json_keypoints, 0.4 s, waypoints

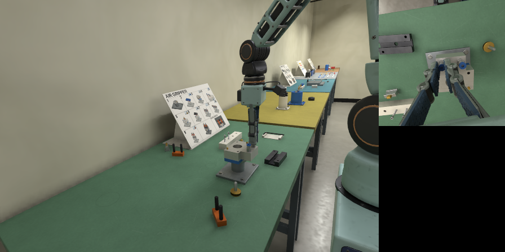R 342 -158 137, 0 0 -100, -13 99 0, 12. Base. Camera 115 488 400, 58 -76 -30, -80 -59 -8
{"arm": {"points": [342.1, -157.7, 256.8, 343.8, -173.6, 136.8, 339.7, -141.6, 136.8]}, "base": [0.0, 0.0, 0.000]}

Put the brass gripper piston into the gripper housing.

{"arm": {"points": [341.3, -156.9, 256.8, 343.8, -177.8, 136.8, 338.4, -135.9, 136.9]}, "base": [0.1, 0.0, 0.000]}
